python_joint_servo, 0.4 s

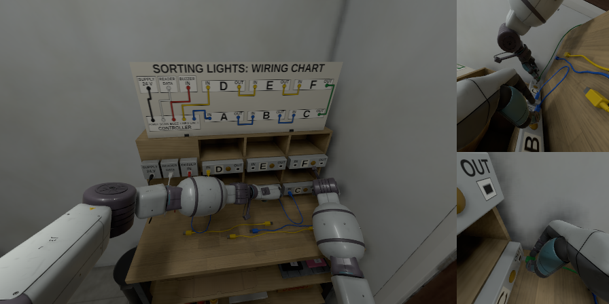R joints 41 14 7 82 -16 -72 89, 849 -490 56, 58 12 -80, 9 -99 -8, 2, tips 23 43 153, 24 74 154, 9 56 78. L joints 86 16 -100 75 18 -2 22, 805 -230 78, 60 -34 -72, 5 92 -40, 11, tips 22 -36 153, 24 -80 155, 9 -55 93. Torso joints 540. Base. Head 0 29. Camera 157 0 695, 88 0 -48, 0 -100 0
right.servo_j([0.710, 0.239, 0.119, 1.433, -0.284, -1.256, 1.548])
right.gripper.move(0.002)
right.move_thumb(0.023, 0.043, 0.153)
right.move_index(0.024, 0.074, 0.154)
right.move_middle(0.009, 0.056, 0.078)
left.servo_j([1.494, 0.281, -1.750, 1.313, 0.308, -0.031, 0.387])
left.gripper.move(0.011)
left.move_thumb(0.022, -0.036, 0.153)
left.move_index(0.024, -0.080, 0.155)
left.move_middle(0.009, -0.055, 0.093)
torso.move(0.540)
base.move(0.000, 0.000, 0.000)
head.move(-0.001, 0.501)

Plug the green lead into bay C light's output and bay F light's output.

right.servo_j([0.736, 0.245, 0.112, 1.407, -0.276, -1.285, 1.522])
right.gripper.move(0.000)
right.move_thumb(0.024, 0.053, 0.150)
right.move_index(0.025, 0.064, 0.151)
left.move_index(0.023, -0.079, 0.155)
